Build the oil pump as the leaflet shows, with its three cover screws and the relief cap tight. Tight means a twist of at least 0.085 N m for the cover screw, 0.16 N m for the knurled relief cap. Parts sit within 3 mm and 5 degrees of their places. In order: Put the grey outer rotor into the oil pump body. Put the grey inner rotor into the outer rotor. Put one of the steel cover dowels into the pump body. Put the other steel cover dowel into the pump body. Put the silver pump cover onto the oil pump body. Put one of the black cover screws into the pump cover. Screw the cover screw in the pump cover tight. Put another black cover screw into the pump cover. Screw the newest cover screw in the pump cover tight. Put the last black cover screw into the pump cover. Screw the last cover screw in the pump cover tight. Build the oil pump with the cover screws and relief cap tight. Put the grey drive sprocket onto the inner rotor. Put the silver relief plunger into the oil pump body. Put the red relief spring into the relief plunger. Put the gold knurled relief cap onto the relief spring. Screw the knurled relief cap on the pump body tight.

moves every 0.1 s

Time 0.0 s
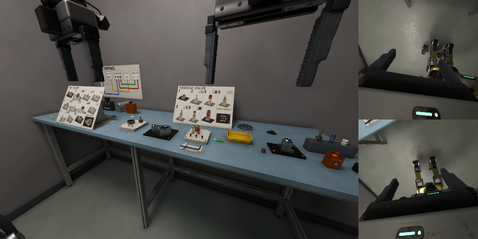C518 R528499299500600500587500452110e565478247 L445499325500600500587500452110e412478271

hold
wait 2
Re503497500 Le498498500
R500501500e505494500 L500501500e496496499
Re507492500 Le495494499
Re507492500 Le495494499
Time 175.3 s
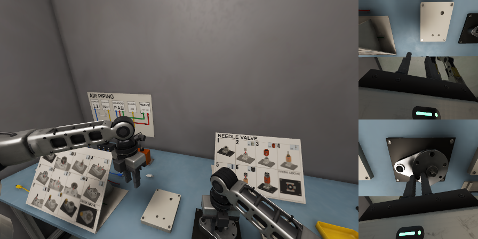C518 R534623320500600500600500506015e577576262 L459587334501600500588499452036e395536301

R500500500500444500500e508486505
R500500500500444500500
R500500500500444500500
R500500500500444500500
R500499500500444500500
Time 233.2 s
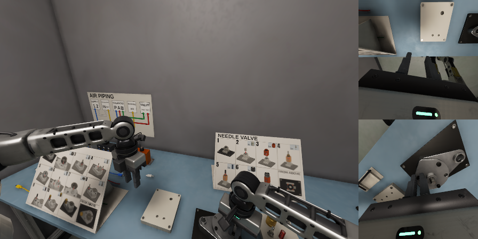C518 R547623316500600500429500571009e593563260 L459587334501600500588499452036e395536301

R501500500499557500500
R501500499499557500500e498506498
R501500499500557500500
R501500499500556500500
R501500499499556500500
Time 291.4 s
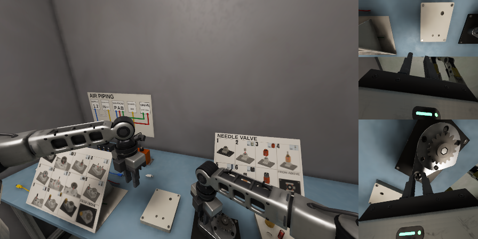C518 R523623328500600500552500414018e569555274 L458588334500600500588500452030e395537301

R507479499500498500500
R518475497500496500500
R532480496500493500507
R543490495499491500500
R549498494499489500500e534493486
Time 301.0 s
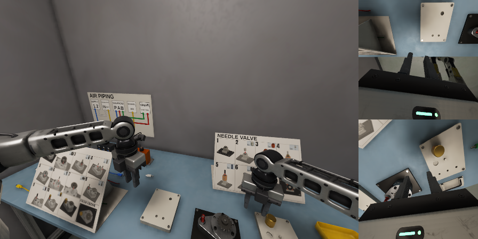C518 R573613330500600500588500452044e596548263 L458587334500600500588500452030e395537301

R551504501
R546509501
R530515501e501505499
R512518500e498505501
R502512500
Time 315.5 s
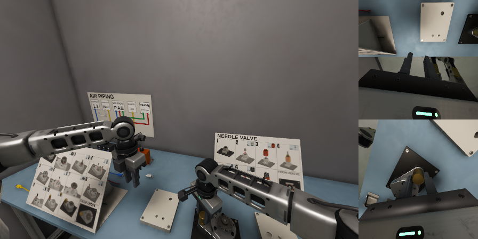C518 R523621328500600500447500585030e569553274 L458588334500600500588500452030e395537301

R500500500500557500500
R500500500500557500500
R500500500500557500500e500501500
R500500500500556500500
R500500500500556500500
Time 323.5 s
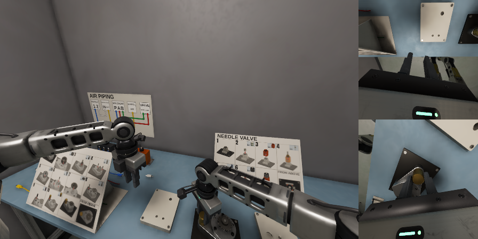C518 R523622328500600500466501594030e569553274 L458588334500600500588500452030e395537301

R500500500500556500500
R500500500500557500500e500501500
R500500500500557500500
R500500501500557500500
R500500501500557500500
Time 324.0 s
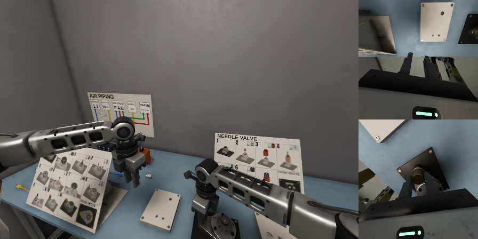C518 R523622328500600500564500577030e569555274 L458588334500600500588500452030e395537301

R500500501500557500500e500501500
R500500501500557500500
R500500500500556500500
R500500500500556500500
R500500500500557499500e499503499
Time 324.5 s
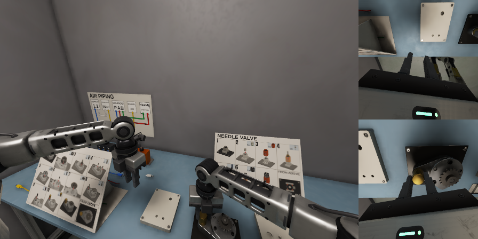C518 R523622328500600500599500484030e569556273 L458588334500600500588500452030e395537301

R500500501500557499500
R500500501500557500500e499501500
R500500500500557500500
R500500500500557499500
R500500500500556500500
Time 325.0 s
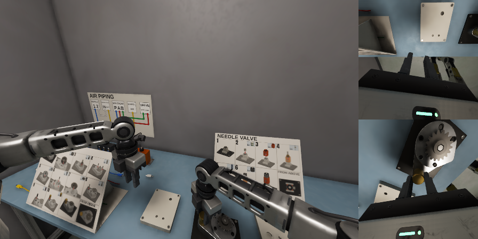C518 R523622328500600500535500406030e569558273 L458588334500600500588500452030e395537301

R500500500500556500500e499503500
R500500500500553500500
R500499500500534500500
hold
R500499500500502500500
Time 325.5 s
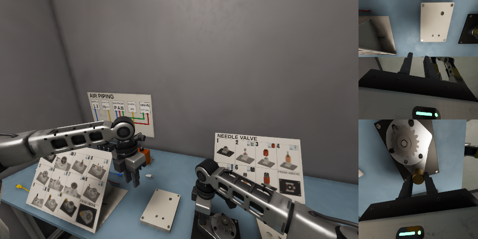C518 R523622328500600500466500406030e569560272 L458588334500600500588500452030e395537301

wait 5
R500498500
hold
hold
R500498500500500500515
R500498500500500500508
hold
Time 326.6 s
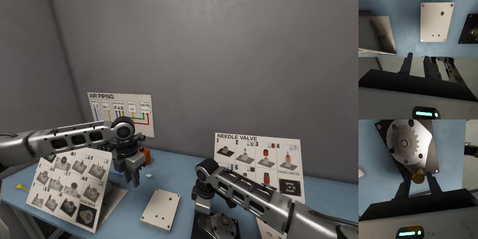C518 R523621328500600500465500406038e569560272 L458588334500600500588500452030e395537301

hold
R499501500500487500500
R499501500500465500500
R500500500500450500500
R500500500500444500500e501493502
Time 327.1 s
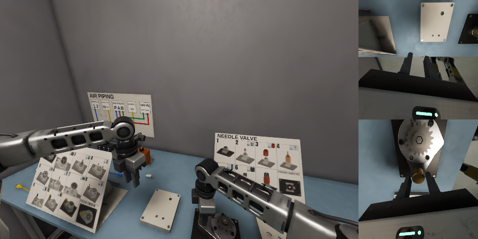C518 R523621328500600500508500400038e569559272 L458588334500600500588500452030e395537301

R500500500500443500500
R500500501500444500500
R500500500500444500500
R500500500500443500500e501494501
R500500500500443500500
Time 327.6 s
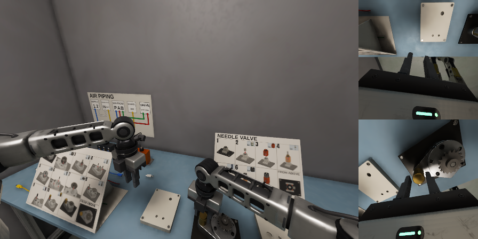C518 R523621328500600500585500447038e569556273 L458588334500600500588500452030e395537301

R500500500500443500500
R500500499500444500500
R500500500500444500500e500495501
R500500500500443500500
R500500500500443500500
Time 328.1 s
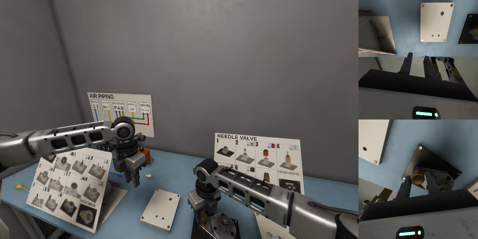C518 R523622328500600500583500556038e569555274 L458588334500600500588500452030e395537301

R500500500500443500500
R501500500500444500500e499496502
R500500500500444500500
R500500501500443500500
R500500500500443500500
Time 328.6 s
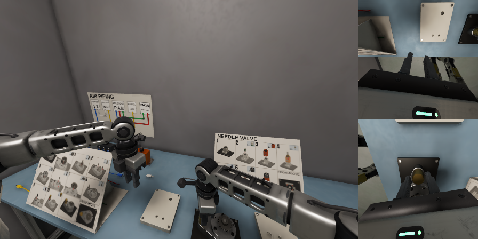C518 R523622328500600500504500600038e569554274 L458588334500600500588500452030e395537301

R500500500500444500500e500496501
R500500500500444500500
R500499500500443500500
R500499500500443500500
R500500500501443500500e502495500
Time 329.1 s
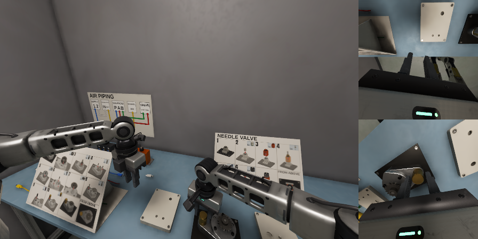C518 R523621328500600499410501544038e569552274 L458588334500600500588500452030e395537301

R500501500500456500500
R500500500500478500500
hold
hold
hold
hold
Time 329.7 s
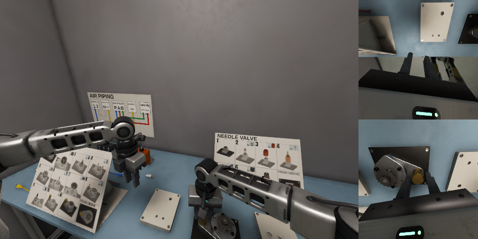C518 R523621328500600500400500506038e569551274 L458588334500600500588500452030e395537301

hold
R501501500
hold
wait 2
R500500500500500500463
hold
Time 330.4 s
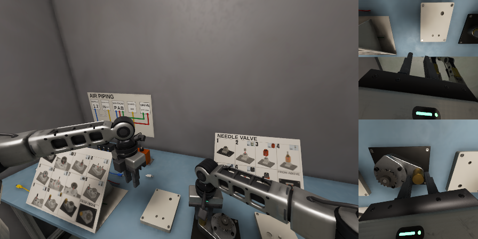C518 R523622328500600500400500506029e569551274 L458588334500600500588500452030e395537301

hold
hold
R499500500500512500500
R499500500500535500500
R499500500500551500500
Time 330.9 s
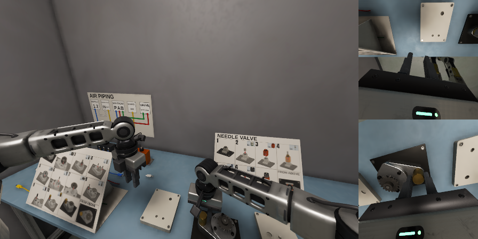C518 R523622328500600500407500538030e569552274 L458588334500600500588500452030e395537301

R499500500500556500500e499502500
R499500500500556500500
R499500500500556500500
R499500500500557500500e500499500
R499500500500557500500
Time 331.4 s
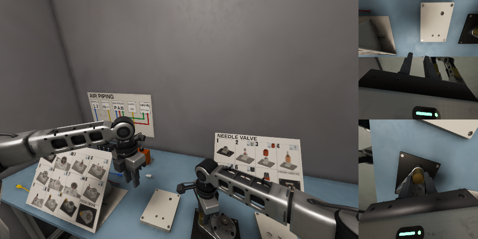C518 R523622328500600500486500599030e569553274 L458588334500600500588500452030e395537301

R499500500500557500500
R499499500500557500500
R499499500500556500500
R499499500500556500500e499502500
R499499501500557500500
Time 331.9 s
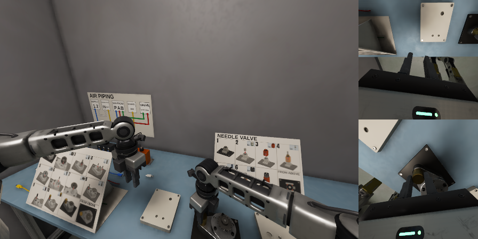C518 R523622328500600500578500562030e569555274 L458588334500600500588500452030e395537301

R499499501501557500500
R499499501501557500500e500502500
R499499501500557500500
R499499501500556500500
R499499501500557500500e500502499
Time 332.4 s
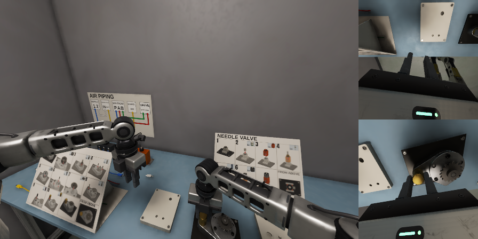C518 R523622328500600500597500474030e569557273 L458588334500600500588500452030e395537301

R499499500500558500500
R499499500500557500500
R499500500501557500500
R499500500501558500500e500502500
R499500500500558500500
